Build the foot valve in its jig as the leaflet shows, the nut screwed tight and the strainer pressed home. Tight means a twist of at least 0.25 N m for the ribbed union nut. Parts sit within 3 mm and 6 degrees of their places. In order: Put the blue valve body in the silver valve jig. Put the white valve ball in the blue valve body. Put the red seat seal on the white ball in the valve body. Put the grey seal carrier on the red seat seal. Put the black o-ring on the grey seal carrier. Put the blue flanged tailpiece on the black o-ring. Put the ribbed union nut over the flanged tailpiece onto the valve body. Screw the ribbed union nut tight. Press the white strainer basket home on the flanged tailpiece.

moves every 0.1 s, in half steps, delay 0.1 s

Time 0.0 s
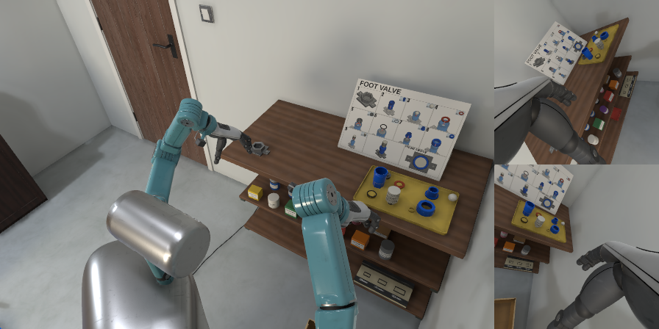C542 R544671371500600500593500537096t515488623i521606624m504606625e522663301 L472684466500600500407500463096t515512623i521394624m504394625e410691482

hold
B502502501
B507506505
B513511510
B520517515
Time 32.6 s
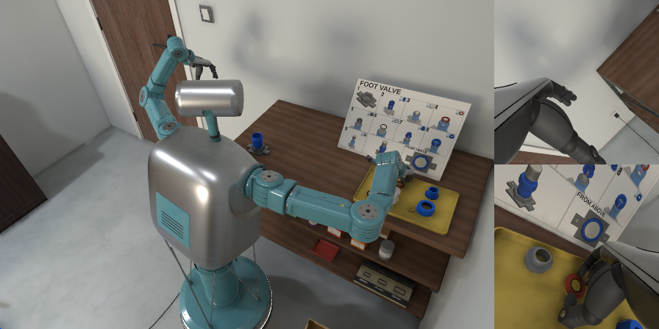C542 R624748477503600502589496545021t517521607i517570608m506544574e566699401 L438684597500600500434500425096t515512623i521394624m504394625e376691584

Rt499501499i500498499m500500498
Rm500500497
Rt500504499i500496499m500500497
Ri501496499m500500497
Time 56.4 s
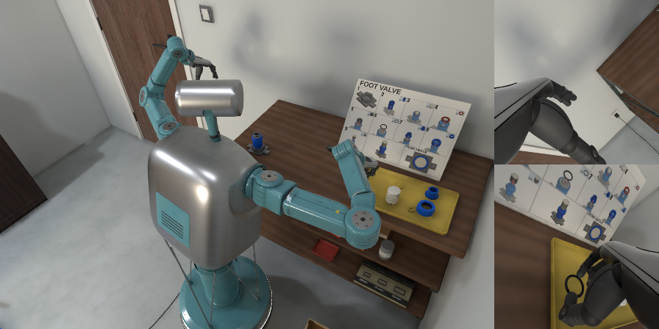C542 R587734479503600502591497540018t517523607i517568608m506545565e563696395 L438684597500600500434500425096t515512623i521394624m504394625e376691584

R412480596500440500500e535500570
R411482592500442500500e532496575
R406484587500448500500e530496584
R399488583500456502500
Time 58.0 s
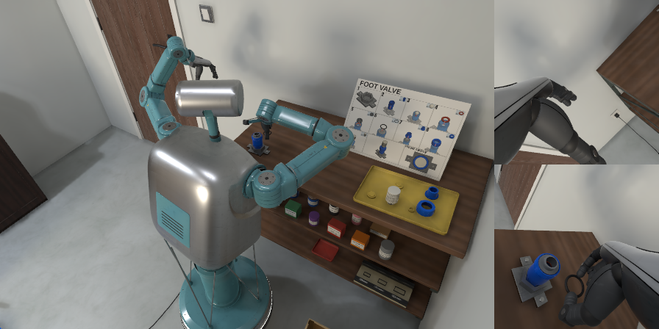C542 R500723544500600503507497600018t517523607i517568608m506545565e560690481 L438684597500600500434500425096t515512623i521394624m504394625e376691584

R466516522500488502500
R486510509
hold
R500500500502500500500
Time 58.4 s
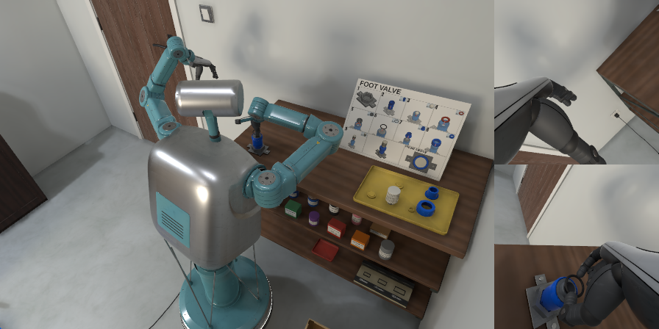C542 R490725549500600503497497600018t517523607i517568608m506545565e555691488 L438684597500600500434500425096t515512623i521394624m504394625e376691584

hold
hold
R502502498499500504500
R502504498498500509500
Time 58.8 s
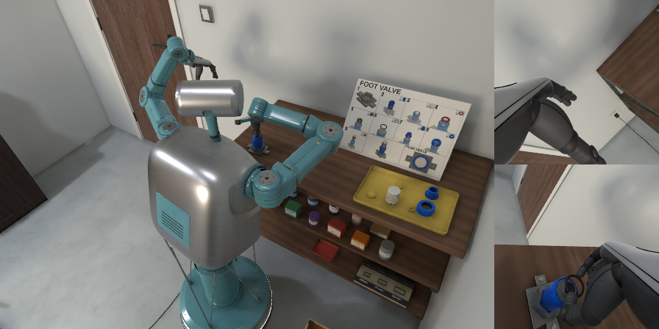C542 R490725549500600503497497600018t517523607i517568608m506545565e555691488 L438684597500600500434500425096t515512623i521394624m504394625e376691584

R502508498498500509500
R502512498497500507500
R500516500
R500518502
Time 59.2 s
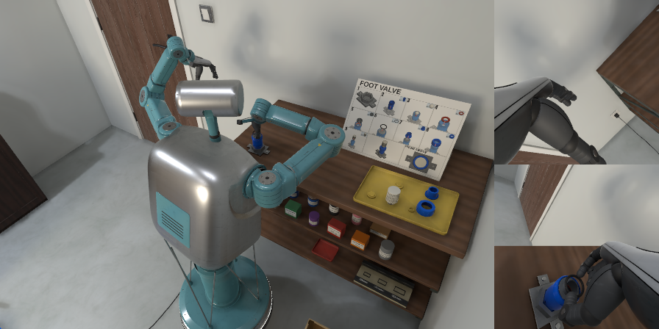C542 R490727548494600502497498600018t517523607i517568608m506545565e556695486 L438684597500600500434500425096t515512623i521394624m504394625e376691584

hold
R500504500
hold
hold
Rt500501500i500497499
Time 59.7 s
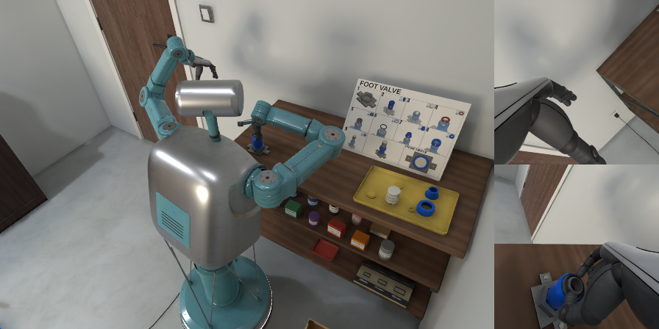C542 R490729549494600502497498600018t517523607i517568608m506545565e556695486 L438684597500600500434500425096t515512623i521394624m504394625e376691584

Rt500501500i500499500
Rt500499500i500501500
Rt500498500i500502500
Rt500497500i500503500
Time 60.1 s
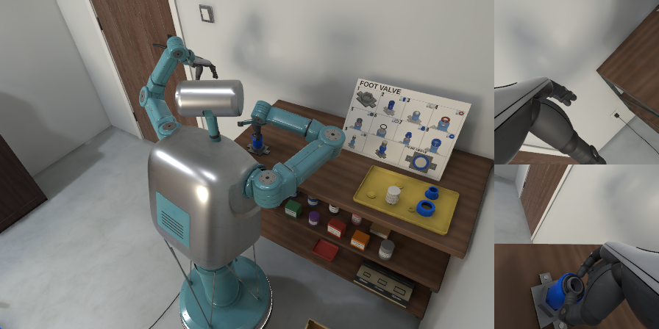C542 R490729549494600502497498600019t517523607i517569608m506545565e556695486 L438684597500600500434500425096t515512623i521394624m504394625e376691584

Rt499495500i499507500m500499503
Rt499495500i499507500m500499505
Ri499505499m500499507
Rm500500506
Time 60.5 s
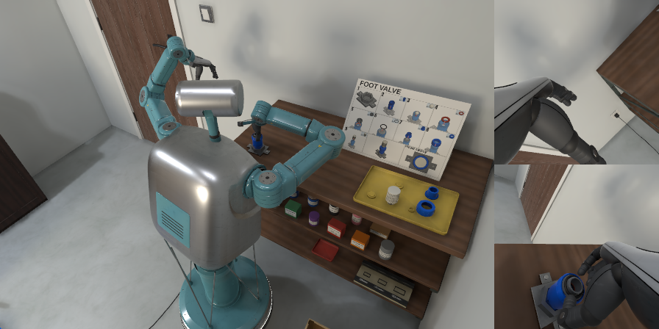C542 R490729549494600502497498600026t516518607i516575608m506544568e556695486 L438684597500600500434500425096t515512623i521394624m504394625e376691584

hold
hold
Rm500500501
R500488500
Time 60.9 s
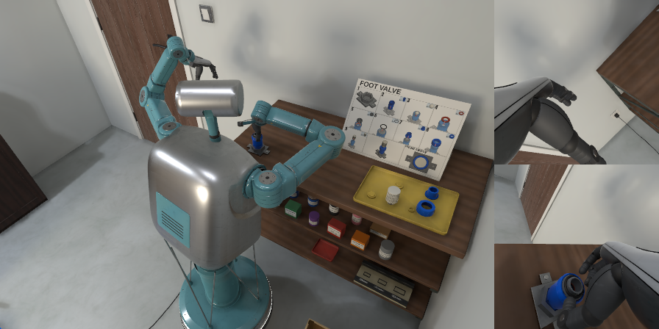C542 R490729549494600502497498600029t516516607i516577608m506544573e556695486 L438684597500600500434500425096t515512623i521394624m504394625e376691584

R500468498
R500454498
R500454498
R500466498
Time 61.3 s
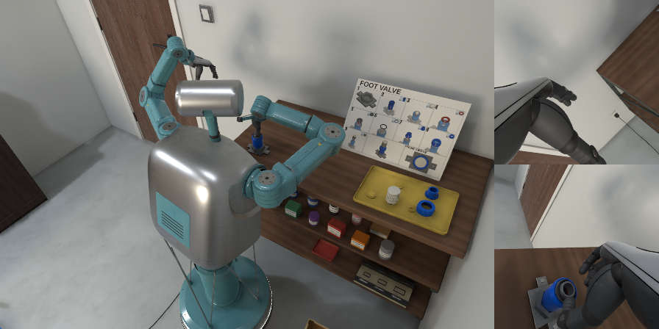C542 R490722548494600502497498600029t516516607i516577608m506543574e556692486 L438684597500600500434500425096t515512623i521394624m504394625e376691584

R502484500
hold
hold
hold
Rt500500501i500501502m500500501
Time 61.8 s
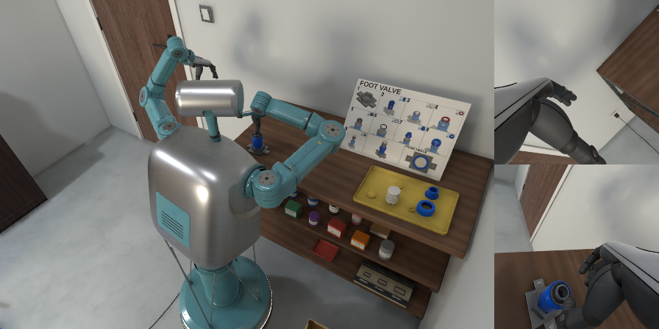C542 R491719548494600502497498600029t516516607i516577608m506543574e556689487 L438684597500600500434500425096t515512623i521394624m504394625e376691584

Rt501496508i500507510m499501512
Rt502487515i502518517m498514535
Rt499477514i505524513m499544547
Rt497476507i507517506m501558536
Rt500485502i506507501m502546516
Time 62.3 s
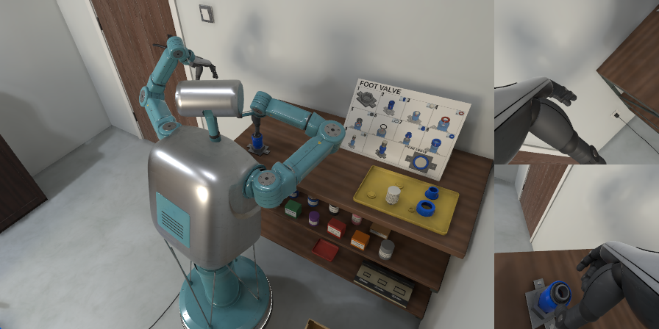C542 R491719548494600502497498600058t517504622i518596624m504557610e556689486 L438684597500600500434500425096t515512623i521394624m504394625e376691584

Rt500494500i504503500m502525502
Rt500498500
hold
Rm500502500
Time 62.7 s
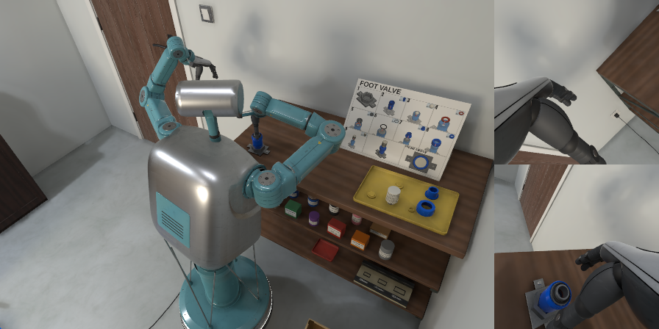C542 R491719548494600502497498600096t516488623i524605624m506605626e556689486 L438684597500600500434500425096t515512623i521394624m504394625e376691584

R513500493t500506501i500494501m500494500
R539502480500502500500t500511501i500489501m500488500
R568504463500506500500t500512501i500489500
R590508451500512500500t500513500m500488500
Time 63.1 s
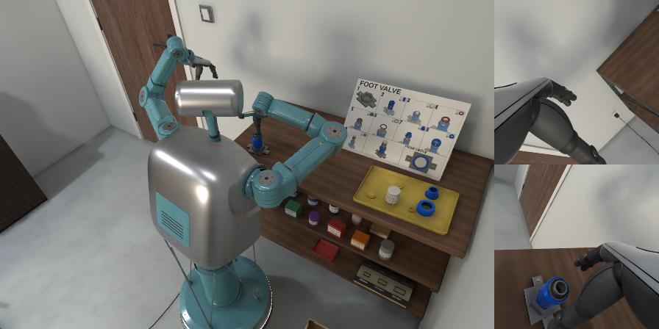C542 R494719546494600502497498600090t515494624i524598627m507600625e558690484 L438684597500600500434500425096t515512623i521394624m504394625e376691584

R605508443500516498500t500512500i500493499m500488500
R614508439498520498500t500512500i500489500m500488500
R620510438498524498500t500505500i500488500m500494500
R622512438498528498500t500504500i500495500m500495500
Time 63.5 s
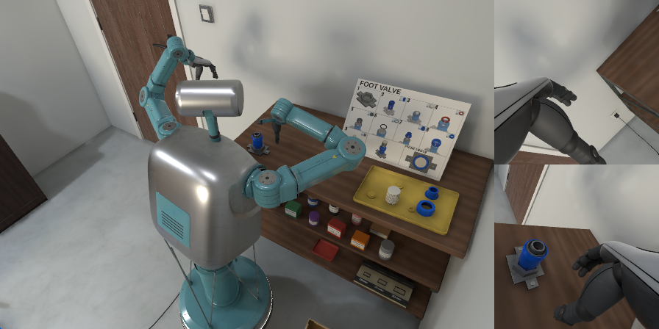C542 R515721535495600502508498600062t516509624i524587625m506585626e570693464 L438684597500600500434500425096t515512623i521394624m504394625e376691584

R619514436498530498500t500503500i500497500m500496500
R617510435498530498500i500498500
R615508435500532498500t500502500i500497500
R613506435500532498500i500499500
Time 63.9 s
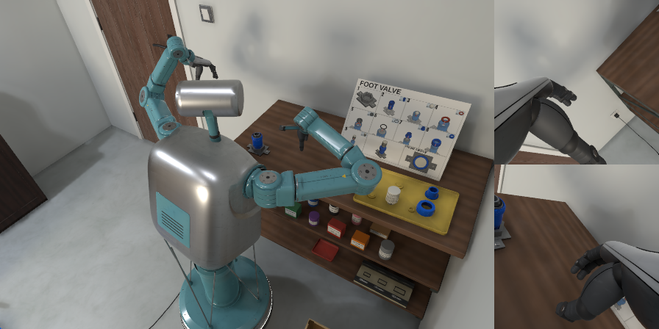C542 R544723520496600503532499595051t516514624i524579625m506579626e575697432 L438684597500600500434500425096t515512623i521394624m504394625e376691584

R612506438498534498500
R612506442498534498500
R614508441498534498500
R618508438498534498500
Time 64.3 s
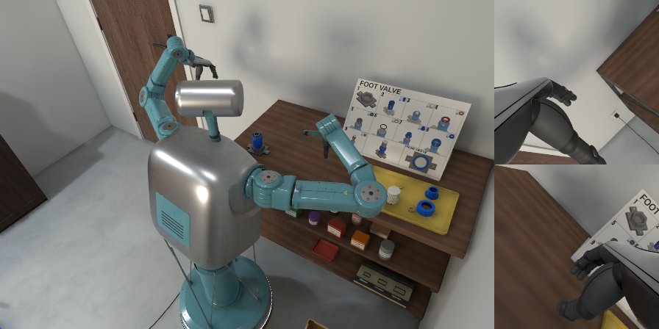C542 R564725508497600503551499586050t516514624i524578625m506579626e573698418 L438684597500600500434500425096t515512623i521394624m504394625e376691584

R620510438497534496500
R618512438497534496500
R616514439498534498500
R618510438500534498500
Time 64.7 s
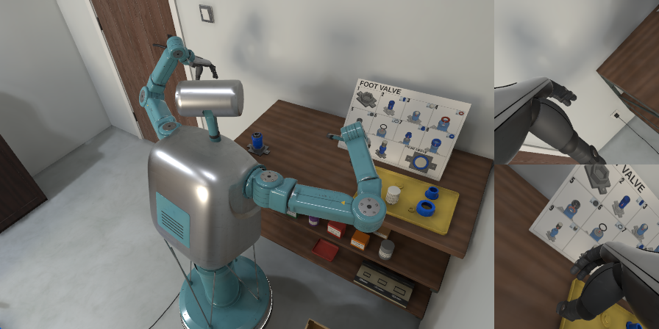C542 R589727495498600502571500571050t516514624i524579625m506579626e569698406 L438684597500600500434500425096t515512623i521394624m504394625e376691584

R618508438500534498500
R618508438498532498500e496494493
R618506438498530498500
R617502437500526498500
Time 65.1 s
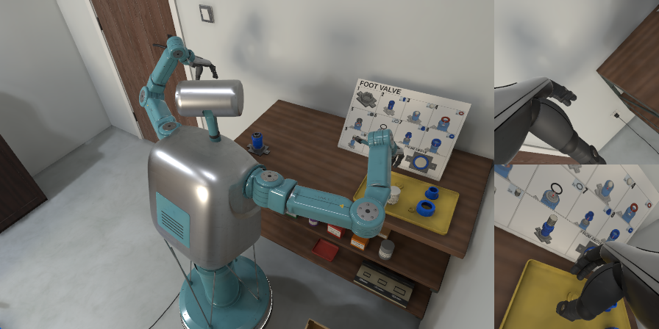C542 R614729482499600501586500551050t516514624i524579625m506579626e567697403 L438684597500600500434500425096t515512623i521394624m504394625e376691584

R612506440500524498500
R607510445499522496500
R591514454497518496500
R567518468498514498500
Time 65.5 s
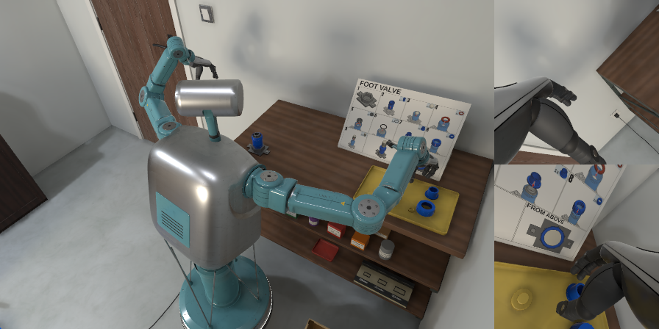C542 R638730469499600501594500535050t516514624i524579625m506579626e569698406 L438684597500600500434500425096t515512623i521394624m504394625e375691584

R541516483
R518508496500502498500
hold
hold
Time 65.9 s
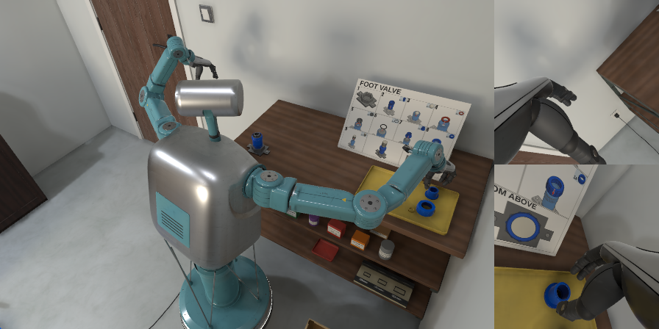C542 R648733464500600500596500529050t516514624i524579625m506579626e570699411 L438684597500600500434500425096t515512623i521394624m504394625e375691584

R500500500
R500510500
R500528500
R500540500
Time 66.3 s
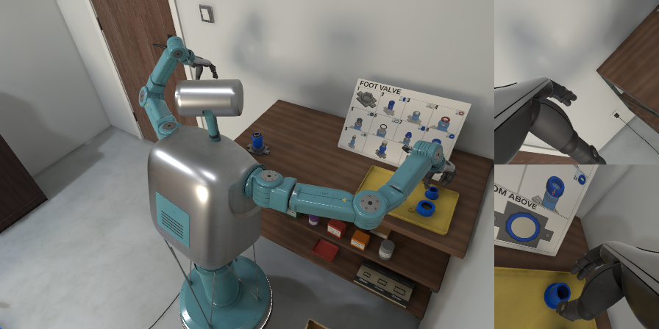C542 R648734464500600500596500529050t516514624i524579625m506579626e570699411 L438684597500600500434500425096t515512623i521394624m504394625e375691584

R500540500
R500528500
R500512500
hold
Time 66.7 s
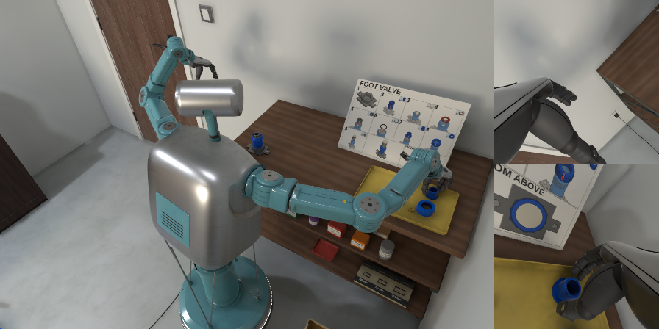C542 R648741464500600500596500529050t516514624i524579625m506579626e570701410 L438684597500600500434500425096t515512623i521394624m504394625e375691584

R500500500
hold
Rt500505500i500495500m500494500
hold
Ri500495500m500495500
Rt499504500i500495500m500494500
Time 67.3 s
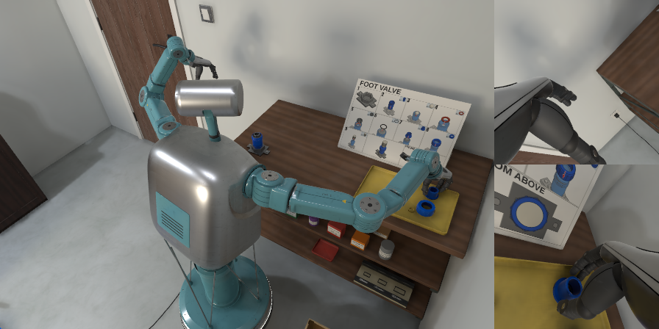C542 R648742464500600500596500529041t516518624i524574626m506574626e570701410 L438684597500600500434500425096t515512623i521394624m504394625e375691584

Rt499504500i500495500m500494500
Rt500504500i500495500m500494500
Rt500505500i500494500m500494500
Rt500505500i500494500m500497500
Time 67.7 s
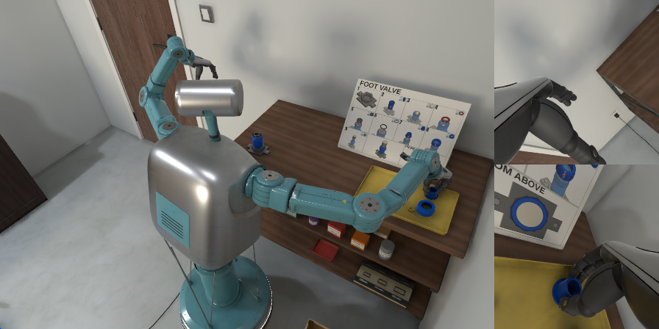C542 R648742464500600500596500529032t515521625i524569626m506568626e570701410 L438684597500600500434500425096t515512623i521394624m504394625e375691584

R500490500t500500499i500494500m500500499
R502470500t500504499i500498499m500497498
R502452500t501509498i499497499m500494498
R500446500t501515497i499496498m500493498
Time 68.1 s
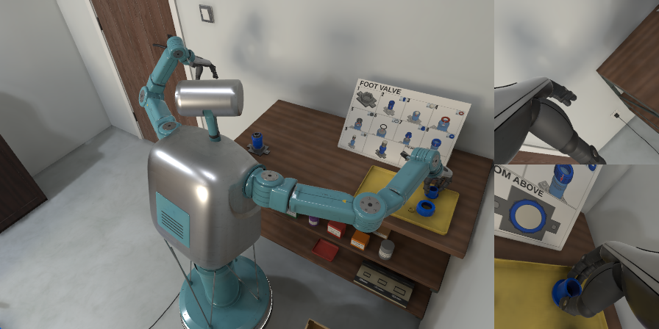C542 R648739464500600500596500529030t515521624i524565626m506566625e570700410 L438684597500600500434500425096t515512623i521394624m504394625e375691584

R498456500t501512498i499496499m500495499
hold
Rm500494498
R500500500
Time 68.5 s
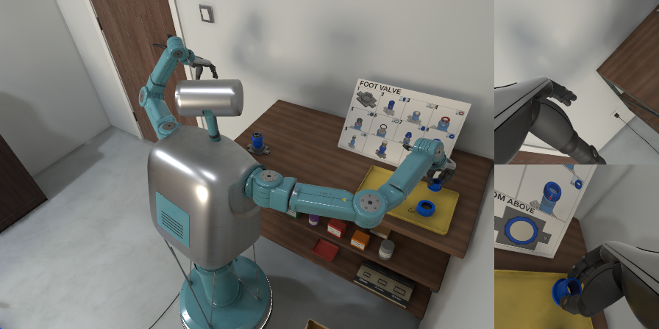C542 R648730464500600500596500529028t515523624i524565625m507566626e571698411 L438684597500600500434500425096t515512623i521394624m504394625e375691584

Ri499495499
R487492507t501512498m499493498
R463480520
R436466534500496500500
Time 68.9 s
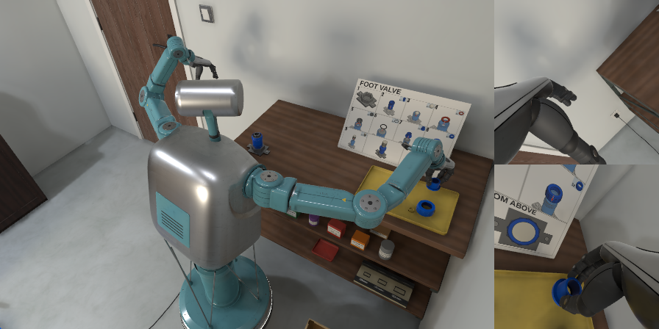C542 R646729465500600500596500529028t515523624i524565626m506566626e570698411 L438684597500600500434500425096t515512623i521394624m504394625e375691584

R413458545500488500500i499494498
R400454552500482500500t500514497m500492497
R395454557500476502500
R392456559500472502500
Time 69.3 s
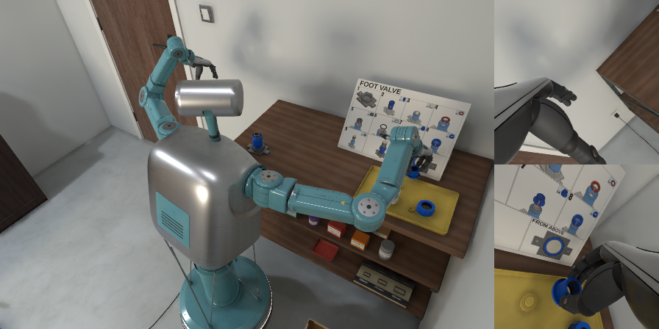C542 R628721474501600500593499538027t515523625i524565625m506566626e569697407 L438684597500600500434500425096t515512623i521394624m504394625e375691584

R384460563500470502500e504486507
R379466564500468502500e504486511
R379474564498466502500e508490521
R378478562498464502500
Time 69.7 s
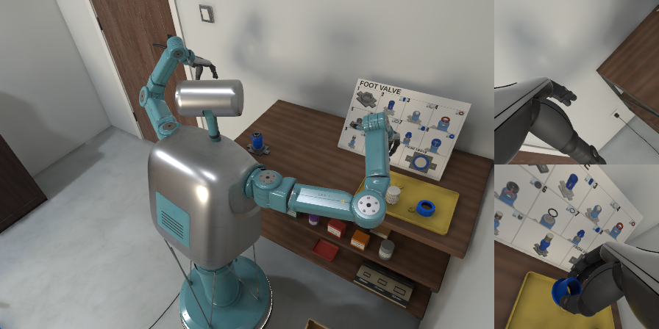C542 R601712489501600500580499560027t515523625i524565625m506566626e570694409 L438684597500600500434500425096t515512623i521394624m504394625e376691584

R376482563500462502500
R375484565500460502500
R375486567500460502500
R378488571500460502500
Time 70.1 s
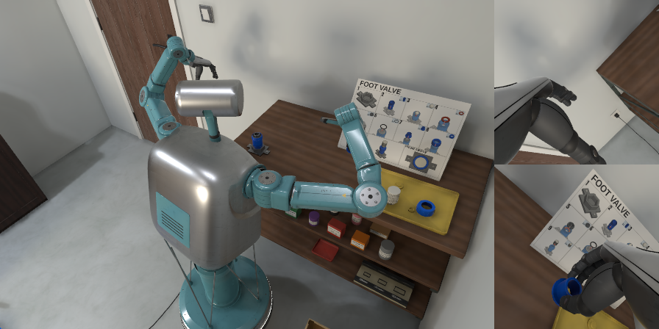C542 R578709501501600500564499577027t515523625i524565625m506566626e572693415 L438684597500600500434500425096t515512623i521394624m504394625e376691584

R379490568500460502500e513486579
R379492566500460502500e507482584
R379494566500462502500e503482591
R379500566500462502500
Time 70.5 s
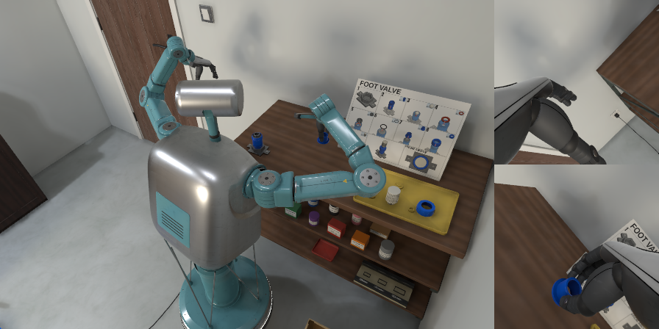C542 R552707515500600500539499592027t515523625i524565625m506566626e575690431 L438684597500600500434500425096t515512623i521394624m504394625e376691584

R381504564500464500500
R383506563500466500500
R383510565500470502500
R381514566500472502500
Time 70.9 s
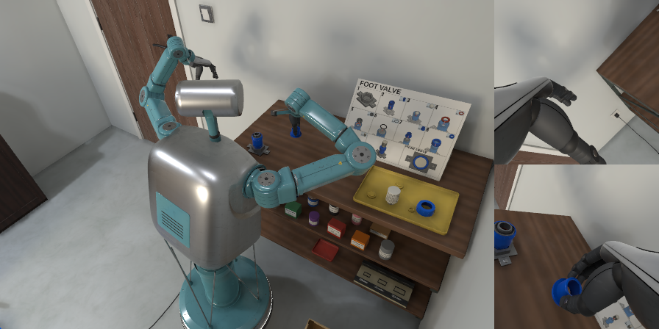C542 R524708531500600500512500599027t515523625i524565625m506566626e571687460 L438684597500600500434500425096t515512623i521394624m504394625e376691584

R381518564500474502500
R382520562500476500500
R390524560502478500500
R411528551502482502500
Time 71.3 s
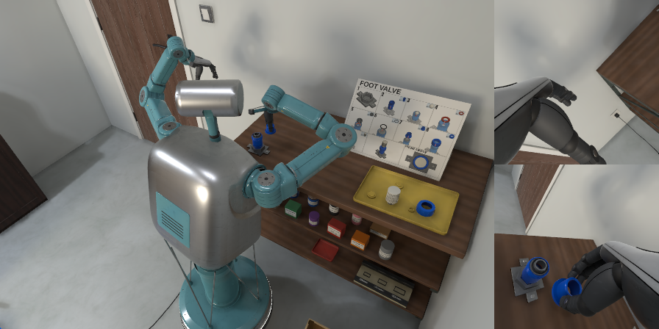C542 R500712544501600499494501600027t515523625i524565625m506566626e559686481 L438684597500600500434500425096t515512623i521394624m504394625e376691584

R436532538502488502500
R464526522
hold
R498502500
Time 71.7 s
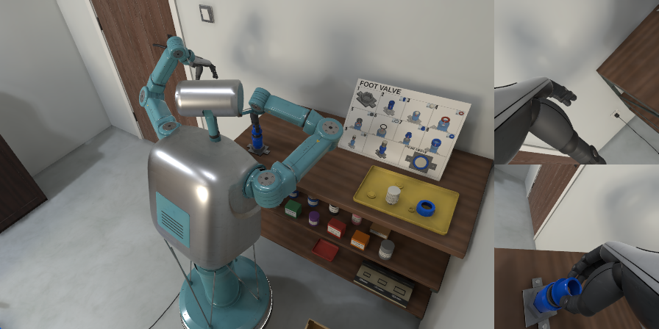C542 R490717549500600500489500599027t515523625i524565625m506566626e554688488 L438684597500600500434500425096t515512623i521394624m504394625e376691584

hold
hold
R500506498502498498500
R497512495
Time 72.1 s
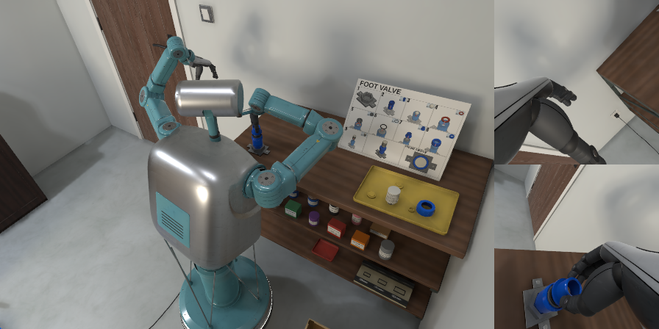C542 R490717549500600501489500599027t515523625i524565625m506566626e554688488 L438684597500600500434500425096t515512623i521394624m504394625e376691584

R497516495500500498500
R500514498
R500510500
hold
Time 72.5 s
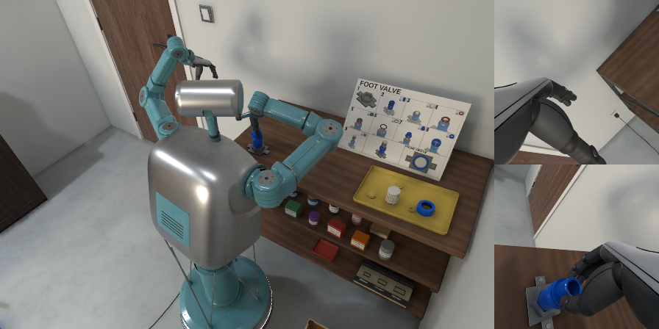C542 R490720548501600501488500599027t515523625i524565625m506566626e554689488 L438684597500600500434500425096t515512623i521394624m504394625e376691584

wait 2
Rt499511498i500496499m500495498
Rt500504500i500499500m500498500
Rt500499500i500501500m500501500
Rt500499500i500501500m500501500
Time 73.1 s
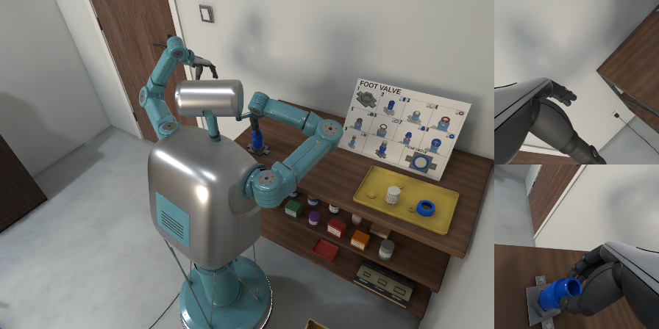C542 R490721548501600501488500599029t515522625i524566625m506566626e554690488 L438684597500600500434500425096t515512623i521394624m504394625e376691584

Rt500498500i500502500m500502500
Rt500498500i500503500m500502500
Rt500495500i500507500m500507500
Rt500491499i500512500m500512499
Rt500487499i500516500m500516499
Rt500486500i500516500m500515500
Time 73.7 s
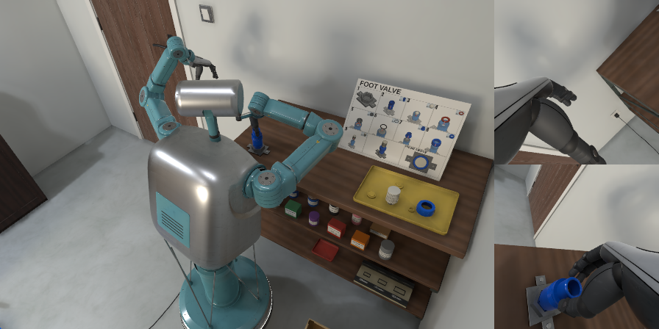C542 R490721548501600501488500599042t515517625i524574625m506574626e554690488 L438684597500600500434500425096t515512623i521394624m504394625e376691584

Rt500492500m500510500
hold
hold
hold
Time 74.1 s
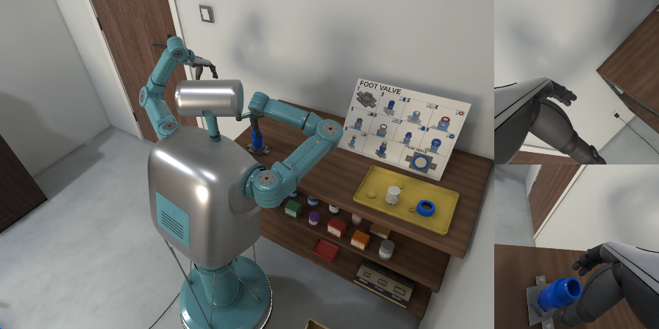C542 R490721548501600501488500599070t515505624i524589626m506589625e554690488 L438684597500600500434500425096t515512623i521394624m504394625e376691584

R502496498
R512478491500502500500
R529460482500506500500
R564462462500514500500
R594476443500522500500
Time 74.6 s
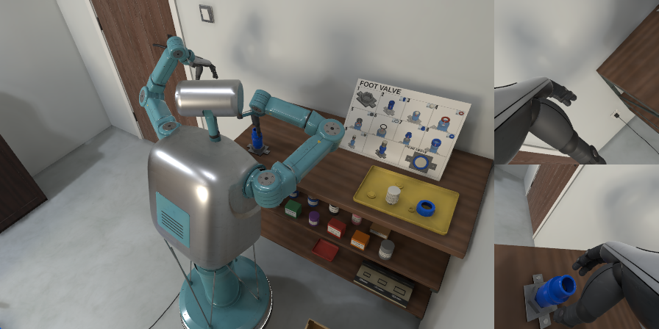C542 R493716547501600501490500600070t515505624i524589625m506589625e556687486 L438684597500600500434500425096t515512623i521394624m504394625e376691584

R612492430500526500500
R613500425500526500500
R611506424498528500500
R610508422498530500500
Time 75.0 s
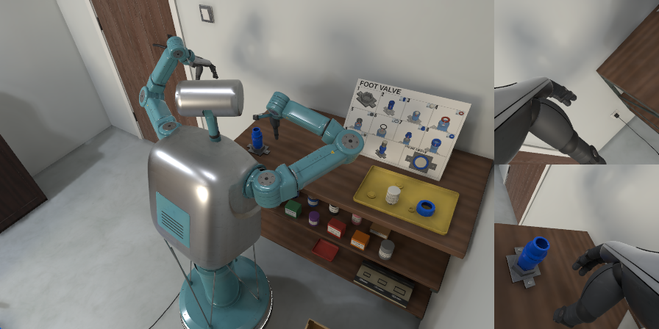C542 R517714531501600501510498600070t515505624i524589625m506589625e571689460 L438684597500600500434500425096t515512623i521394624m504394625e376691584

R611512417498530500500
R611516415498532500500
R611516417498532498500
R612514419498532498500
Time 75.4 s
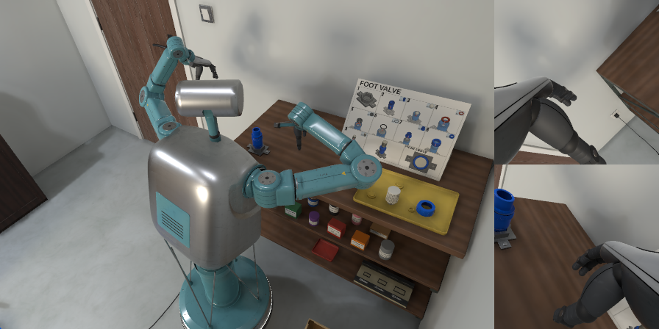C542 R537716516501600501529499596070t515505624i524589625m506589625e575692439 L438684597500600500434500425096t515512623i521394624m504394625e376691584

R611510424500530500500e480508373
R611508426500530500500e471502381
R611508424498530500500
R610508422498530500500
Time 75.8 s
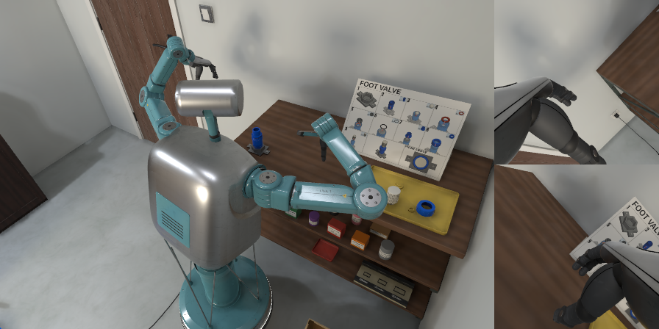C542 R561718499501600501550499587070t515505624i524589625m506589625e571694412 L438684597500600500434500425096t515512623i521394624m504394625e376691584

R610508422500532500500
R610510422500532498500
R610512422500532498500
R610512420500532500500
